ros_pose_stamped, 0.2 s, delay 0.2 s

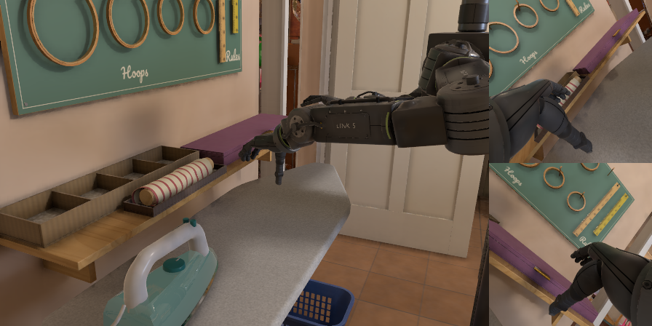R 497 -164 1084, 74 4 -67, 67 3 74, 81, tips 12 -10 103, 18 89 104, 3 89 106, -11 90 103, -23 85 87. L 413 353 1063, 30 -16 -94, -88 34 -34, 81, tips 12 11 103, 18 -89 104, 3 -90 105, -11 -90 102, -24 -88 86. Base. Camera -2 1170 1366, 47 -83 -30, -87 -50 0
right_pose: {position: {x: 0.4966, y: -0.1635, z: 1.0843}, orientation: {x: 0.630, y: 0.662, z: 0.296, w: 0.279}}
right_gripper: {position: 0.0806}
right_thumb: {thumb_x: 0.0123, thumb_y: -0.0100, thumb_z: 0.1034}
right_index: {index_x: 0.0180, index_y: 0.0895, index_z: 0.1041}
right_middle: {middle_x: 0.0033, middle_y: 0.0893, middle_z: 0.1055}
right_ring: {ring_x: -0.0108, ring_y: 0.0897, ring_z: 0.1025}
right_little: {little_x: -0.0226, little_y: 0.0852, little_z: 0.0872}
left_pose: {position: {x: 0.4134, y: 0.3532, z: 1.0627}, orientation: {x: -0.553, y: 0.815, z: -0.154, w: 0.083}}
left_gripper: {position: 0.0806}
left_thumb: {thumb_x: 0.0124, thumb_y: 0.0106, thumb_z: 0.1032}
left_index: {index_x: 0.0180, index_y: -0.0892, index_z: 0.1039}
left_middle: {middle_x: 0.0031, middle_y: -0.0900, middle_z: 0.1051}
left_ring: {ring_x: -0.0108, ring_y: -0.0896, ring_z: 0.1018}
left_little: {little_x: -0.0236, little_y: -0.0879, little_z: 0.0856}
base: {forward: 0.0000, left: 0.0000, turn_left: 0.000}

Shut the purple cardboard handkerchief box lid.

finished: true
